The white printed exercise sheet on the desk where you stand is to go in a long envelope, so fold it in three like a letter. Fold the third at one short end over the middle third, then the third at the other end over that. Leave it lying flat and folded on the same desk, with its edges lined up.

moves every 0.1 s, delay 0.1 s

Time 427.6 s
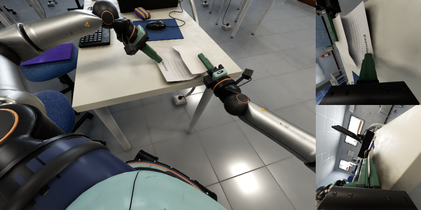C556 R542581360473500596529595508002e605579249 L501584362563576517427565480000e403550319

L501489505497499515500
R499501500 L503494506496500516500
L503496506496500517500
L503496506496499517500
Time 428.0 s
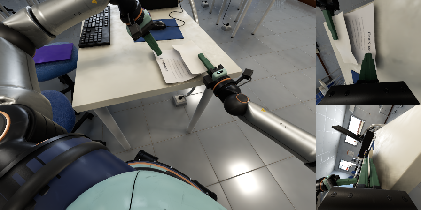C556 R542581360473500596530595508002e605579249 L501579364545589512415546476000e416546328

L504496506496499517500
L504496506496500517500
L504496506496500517500
L503497506496499516500
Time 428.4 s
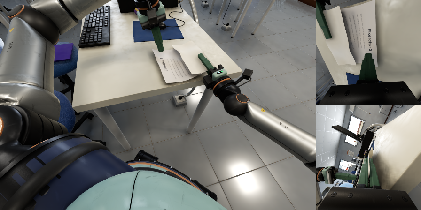C556 R542581360473500596529595508002e605579249 L503577366520598505406521474000e433540334

L504501506497500515500
L505515505498500512500
L506528504498500508500
L505529503
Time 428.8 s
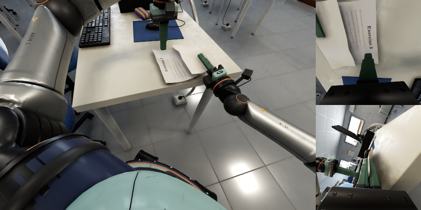C556 R542581360473500596529595508002e604579249 L505581369500600500404500473000e446539336

L504522501
L502512500
hold
hold
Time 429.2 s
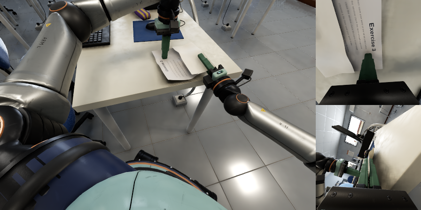C556 R542581360473500596529595508002e605579249 L506589369499600500404499473000e446542336

hold
L500502500
hold
L500503500
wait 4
R500500500500500500512
hold
hold
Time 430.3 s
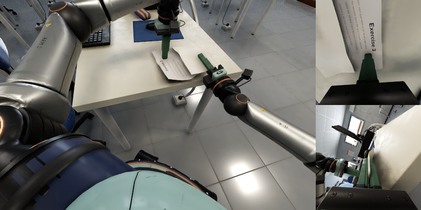C556 R542581360473500596530595508012e605579249 L506589369499600500404499473000e446542336

hold
hold
hold
R499501500500500501500
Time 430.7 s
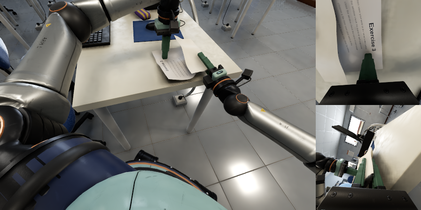C556 R542581360473500596529595508014e605579249 L506589369499600500404499473000e446542336

R496501499499500502500
R492502498499500503500
R490502498499500504500
R491502498499500504500
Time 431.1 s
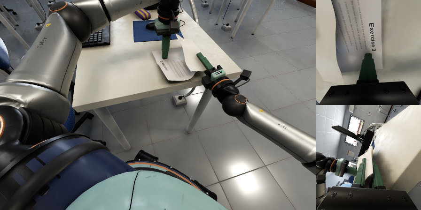C556 R540582360473500596526596507014e603580249 L506589369499600500404499473000e446542336

R492502498499500503500
R492502498499500503500
R491502498499500504500
R491502497499500504500
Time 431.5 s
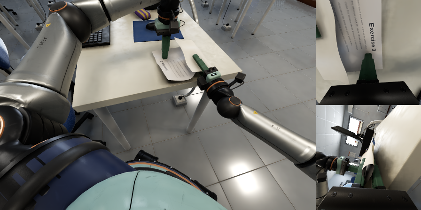C556 R536582359473500596521598506014e601583250 L506589369499600500404499473000e446542336

R491502497499500504500
R491501498499500504500
R491501498499500504500
R492502498499500503500
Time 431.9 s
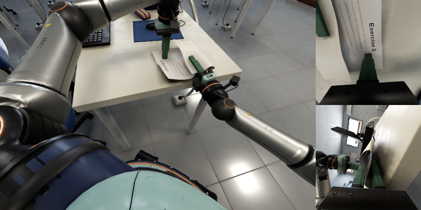C556 R532583358473500596515599504014e599585251 L506589369499600500404499473000e446542336

hold
hold
hold
hold
R500500500500500500493
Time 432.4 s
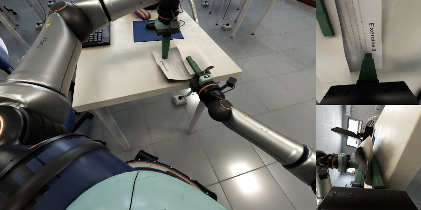C556 R530583357473500596513599504014e598586251 L506589369499600500404499473000e446542336

R500500500500500500493
R500501501499500500495
hold
hold
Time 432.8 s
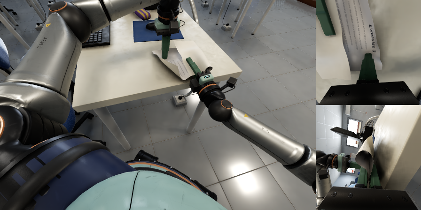C556 R530584357473501596513599503002e598585251 L506589369499600500404499473000e446542336

R500500500
hold
hold
hold
